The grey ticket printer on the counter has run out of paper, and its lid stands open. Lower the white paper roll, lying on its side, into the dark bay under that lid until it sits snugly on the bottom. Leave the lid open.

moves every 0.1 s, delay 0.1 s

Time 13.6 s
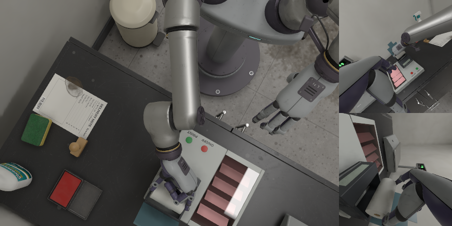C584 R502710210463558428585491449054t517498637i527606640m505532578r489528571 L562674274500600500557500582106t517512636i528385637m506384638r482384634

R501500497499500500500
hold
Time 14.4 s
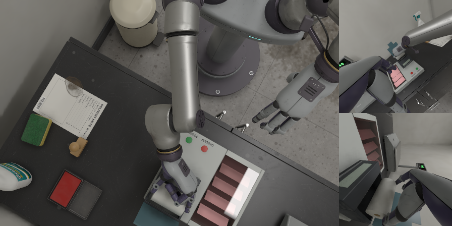C584 R502715209463557427585490449054t517498637i527606640m505532578r489528571 L562674274500600500557500582106t517512636i528385637m505384638r482384634

R500518500
R501517500
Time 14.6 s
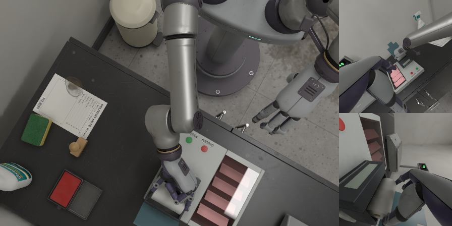C584 R502719209463557427585490449054t517498637i527606640m505532578r489528571 L562674274500600500557500582106t517512636i528385637m506384638r482384634

R500514500
R500510500
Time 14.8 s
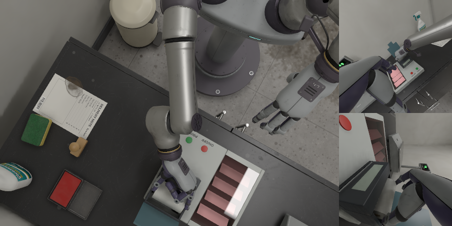C584 R502722209463557427585490449054t517498637i527606640m506532578r489528571 L562674274500600500557500582106t517512636i528385637m505384638r482384634

R500507500
R500503500
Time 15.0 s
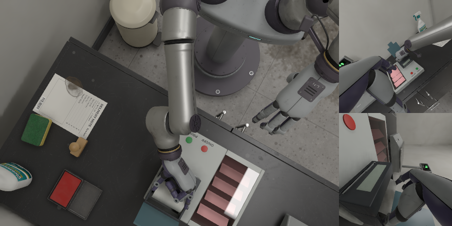C584 R502724209462557427585490449054t516498637i527606640m506532578r489528571 L562674274500600500557500582106t517512636i528385637m506384638r482384634

hold
Rt505520501
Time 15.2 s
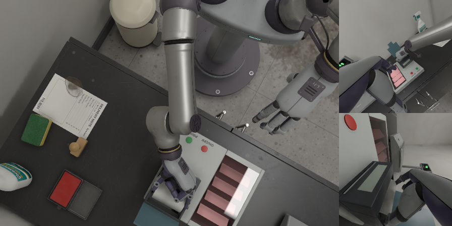C584 R502725209462557427585490448054t514498637i527606640m505532578r489528571 L562674274500600500557500582106t517512636i528385637m506384638r482384634

hold
R500502499t504515502i499487502
Rt501505501i499496501
R500503500t500499500i500501500
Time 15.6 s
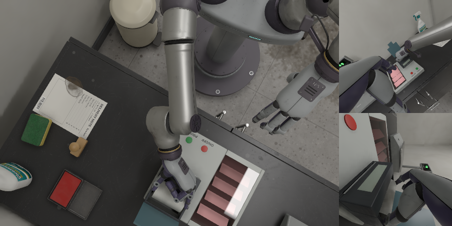C584 R502725209462557427585490448054t514498637i527606640m506532578r489528571 L562674274500600500557500582106t517512636i528385637m505384638r482384634

R500502500
R500500500t500498500i500501500
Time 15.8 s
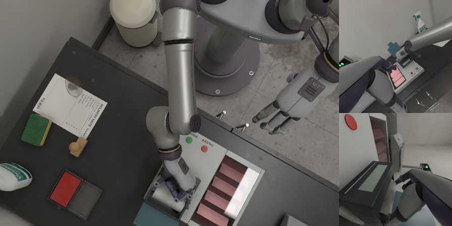C584 R502725209462556427585490448055t514497637i528607639m506532578r489528571 L562674274500600500557500582106t517512636i528385637m506384638r482384634

R500495501t500497500
R501489504499499501500t501493499i500503499m500500503r500500503
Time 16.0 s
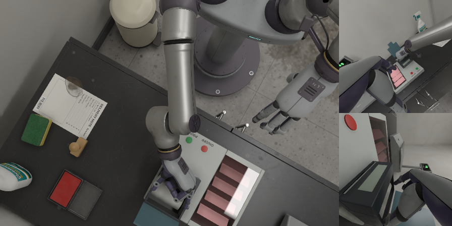C584 R502725209462557427585490448057t514496637i528607640m506532578r489528571 L562674274500600500557500582106t517512636i528385637m506384638r482384634

R502482511t502493499i500504499m500502510r500501509
R502477518499499500500i500505499m500502510r500501512
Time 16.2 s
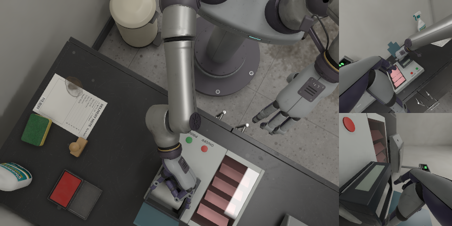C584 R502722210463556426586490449062t514492637i528609639m505532580r489528572 L562674274500600500557500582106t517512636i528385637m505384638r482384634

R503474526500498500500t502497500m500503510r500502511
R504475533501498500500m500503509r500502508
